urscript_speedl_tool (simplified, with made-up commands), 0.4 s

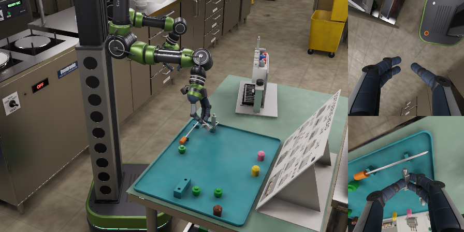R 110 809 1326, 20 97 -15, 66 -2 75, 1, tips 0 -8 143, 12 11 147, -12 9 146. L 4 862 1946, 19 98 1, -98 19 -2, 20, tips 0 19 145, 12 -18 147, -12 -18 147. Base. Camera 1772, 0 51 86, 100 0 0

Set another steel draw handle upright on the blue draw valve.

right: speedl(in_tool([-0.009, 0.000, -0.019, 0.00, 0.00, 0.00]), a=5)
right: rq_move(255)
right: set_thumb([0.000, -0.003, 0.002])
right: set_index([0.000, -0.003, 0.000])
right: set_middle([0.000, 0.000, 0.000])
left: speedl(in_tool([0.000, 0.000, 0.000, 0.00, 0.00, 0.00]), a=5)
left: rq_move(213)
left: set_thumb([0.000, 0.000, 0.000])
left: set_index([0.000, 0.000, 0.000])
left: set_middle([0.000, 0.000, 0.000])
set_base([0.000, 0.000, 0.000])
